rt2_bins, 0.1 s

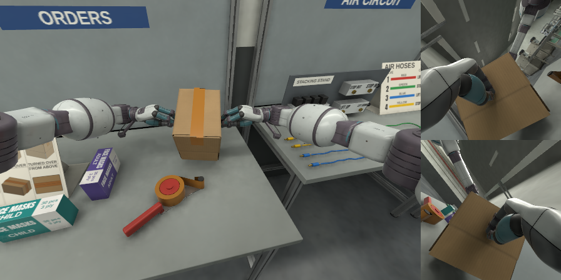R 848 -61 179, 11 86 -49, -35 50 80, 0, tips 21 54 153, 30 65 153, 6 60 153. L 850 155 179, 8 -87 -49, 36 48 -80, 0, tips 18 -53 152, 26 -64 154, 6 -61 152. Base. Head 0 38. Camera 239 0 567, 79 0 -62, 0 -100 0

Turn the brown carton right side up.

0 128 128 129 129 117 128 255 128 128 128 128 128 128 128 128 128 128 127 129 126 117 127 255 128 128 128 128 128 128 128 128 128 128 128 128 128 128
